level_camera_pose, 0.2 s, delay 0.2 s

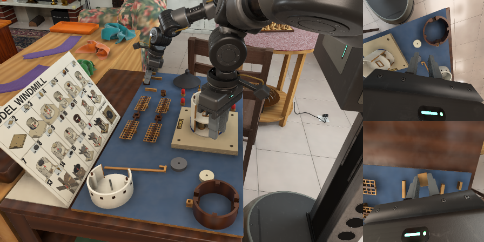R -152 624 1120, -34 94 -4, -12 0 99, 21. L 91 427 521, 0 100 0, -64 0 -77, 25. Base. Camera 661, 1 61 79, 100 -1 0
R462656530466594496488500599021 L523607380500600500436500423025 B500500500

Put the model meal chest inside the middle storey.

R468644523466594496490501600000
